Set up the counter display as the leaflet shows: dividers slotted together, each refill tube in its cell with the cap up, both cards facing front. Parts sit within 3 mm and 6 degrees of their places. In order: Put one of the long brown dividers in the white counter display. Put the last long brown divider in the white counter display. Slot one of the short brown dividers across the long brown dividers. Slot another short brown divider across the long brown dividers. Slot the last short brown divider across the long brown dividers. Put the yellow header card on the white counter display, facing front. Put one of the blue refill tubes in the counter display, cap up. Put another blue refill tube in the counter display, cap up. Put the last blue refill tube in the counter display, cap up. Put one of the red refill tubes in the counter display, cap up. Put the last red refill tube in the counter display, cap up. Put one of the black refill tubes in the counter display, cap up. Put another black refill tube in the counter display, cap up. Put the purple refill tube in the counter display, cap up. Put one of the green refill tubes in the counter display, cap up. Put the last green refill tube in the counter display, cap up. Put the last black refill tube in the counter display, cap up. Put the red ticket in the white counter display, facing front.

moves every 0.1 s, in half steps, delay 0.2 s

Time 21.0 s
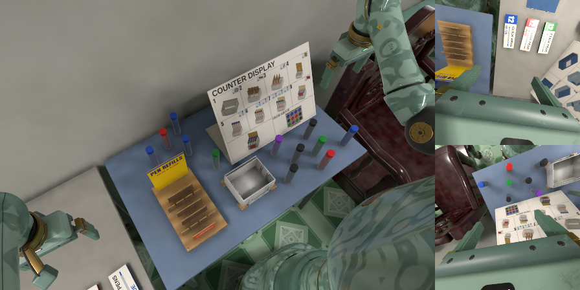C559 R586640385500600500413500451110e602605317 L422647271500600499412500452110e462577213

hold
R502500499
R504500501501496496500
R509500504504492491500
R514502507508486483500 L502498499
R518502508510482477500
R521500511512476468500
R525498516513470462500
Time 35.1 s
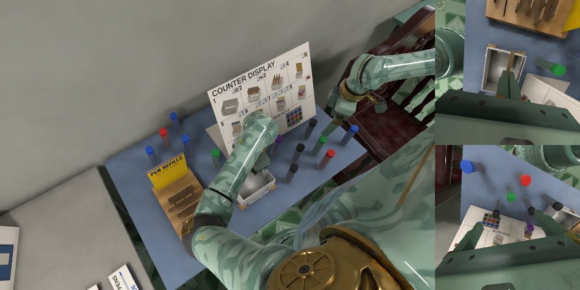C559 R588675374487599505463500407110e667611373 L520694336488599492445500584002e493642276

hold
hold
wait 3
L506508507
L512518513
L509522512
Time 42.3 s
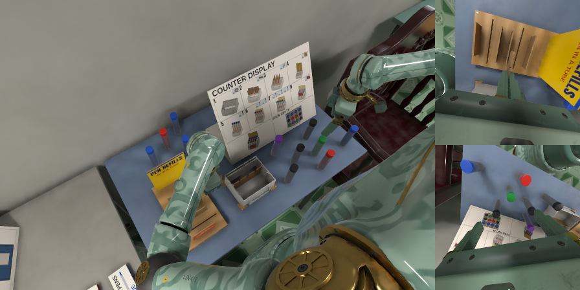C559 R588675374487599505463500407110e667611373 L492693323488599492445500584002e476636259

L604488525
L601488523
L597496522e551518547
L587506519
L554524511
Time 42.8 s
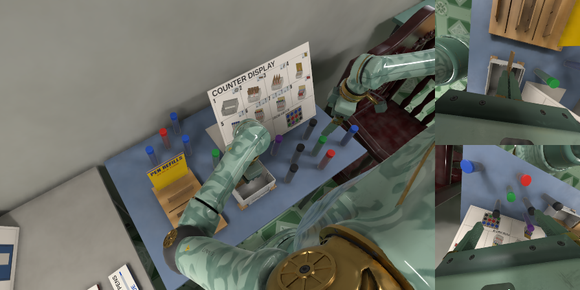C559 R588675374487599505463500407110e667611373 L519691329488599492445500584002e488640273

L519536503501500498500
L502530499
L498516499
hold
hold
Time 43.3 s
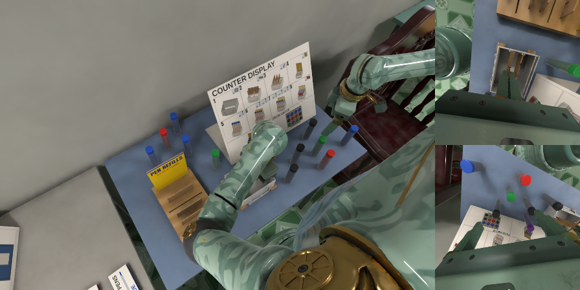C559 R588675374487599505463500407110e667611373 L526697331489599492445501584002e494643274

L500500500
hold
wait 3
L501506498
L501512498501500502500
L502514499
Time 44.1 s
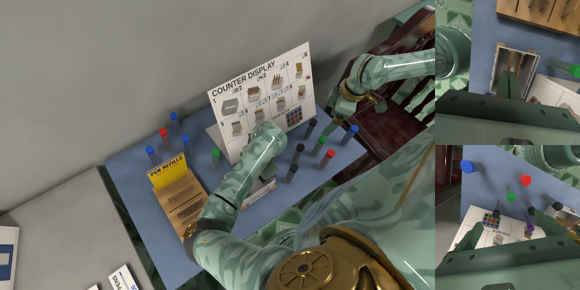C559 R588675374487599505463500407110e667611373 L526698331489599492445500584002e494643274

L500512500
L500508500
hold
hold
hold
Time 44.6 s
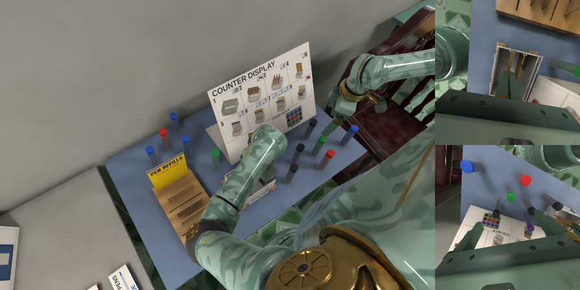C559 R588675374487599505463500407110e667611373 L527701331488599492445500584002e495644274

L499514498
L499532498
L500540500
L502540499
L502540499
L501536498
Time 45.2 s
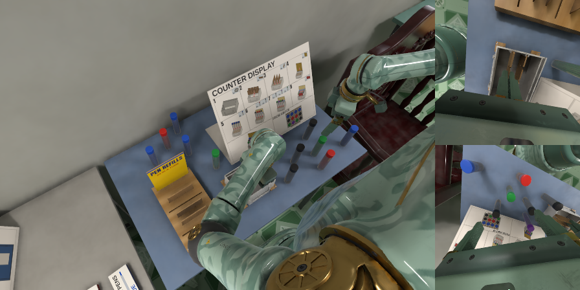C559 R588675374487599505463500407110e667611373 L526707331488599492445500584002e497645273

L499522498
hold
hold
hold
L499500498500500500514
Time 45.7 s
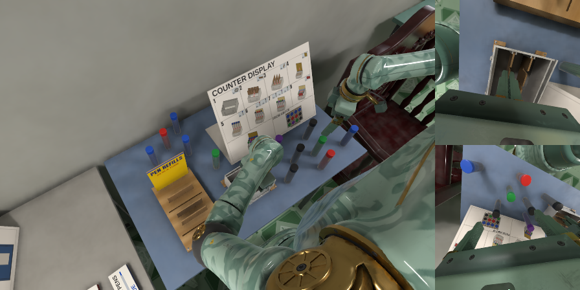C559 R588675374487599505463500407110e667611373 L526713331488599493445499584002e498646273

L499500498500500500513
hold
hold
hold
hold
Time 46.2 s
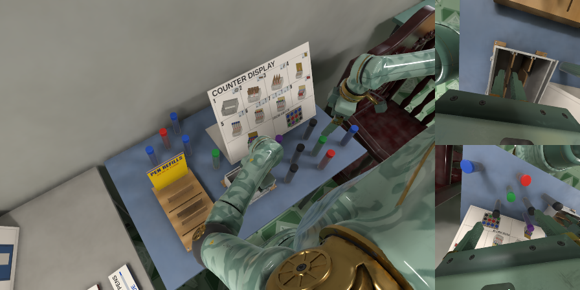C559 R588675374487599505463500407110e667611373 L526714331488599493445500584015e498646273

L500474500
L495448497500500500507
L471440485501500498500
L445446471501500496500
L424466460503500495500
L412484455503500495500
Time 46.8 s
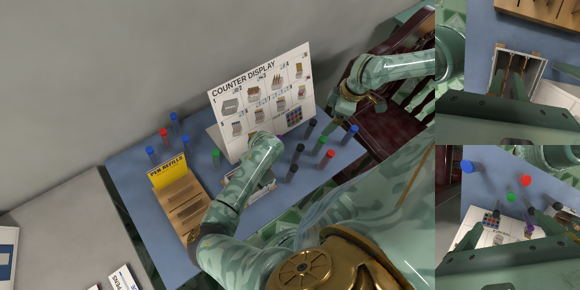C559 R588675374487599505463500407110e667611373 L523704329489599494445500584022e490644268

L407492452502500493500
L407494452504500493500
L407494452504500493500
L409496453502500493500
L412502457502500493500
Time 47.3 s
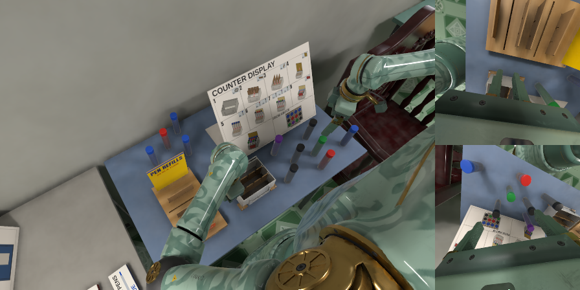C559 R588675374487599505463500407110e667611373 L499700316495600497445500584022e475636249

L422512460503500495500
L452528475
L483538490
L501532498500500500500
L502516499
